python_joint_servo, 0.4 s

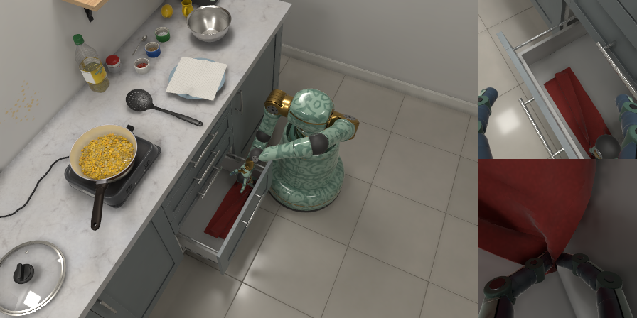R joints 19 12 -2 71 20 -95 150, 278 -208 245, -44 16 -89, -82 -48 32, 0, tips 0 -6 95, 0 2 94. L joints 144 -9 -122 78 -79 39 -36, 534 -170 685, 49 -34 -80, -57 -82 0, 83, tips 0 48 97, 0 -48 97. Torso joints 21. Camera 1258 266 2193, -47 -27 -84, -45 89 -3
right.servo_j([0.335, 0.201, -0.031, 1.248, 0.355, -1.664, 2.614])
right.gripper.move(0.000)
right.move_thumb(0.000, -0.006, 0.095)
right.move_index(0.000, 0.002, 0.094)
left.servo_j([2.510, -0.158, -2.128, 1.367, -1.385, 0.678, -0.630])
left.gripper.move(0.083)
left.move_thumb(0.000, 0.048, 0.097)
left.move_index(0.000, -0.048, 0.097)
torso.move(0.021)

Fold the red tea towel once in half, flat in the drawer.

right.servo_j([0.362, 0.203, -0.068, 1.181, 0.366, -1.683, 2.537])
right.move_thumb(0.000, 0.009, 0.086)
right.move_index(0.000, -0.018, 0.081)
left.move_thumb(0.000, 0.047, 0.096)
